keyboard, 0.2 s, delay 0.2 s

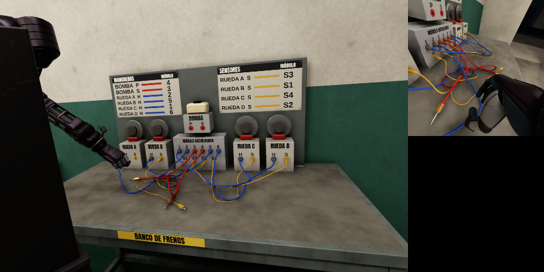R -365 312 914, 5 88 47, 92 14 -36, 13, tips 14 21 90, 14 58 92, 5 36 62, -8 33 55, -18 32 50. Base. Camera 423, -2 22 97, 100 7 0

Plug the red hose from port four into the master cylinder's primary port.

> d3 r1 w4 q4
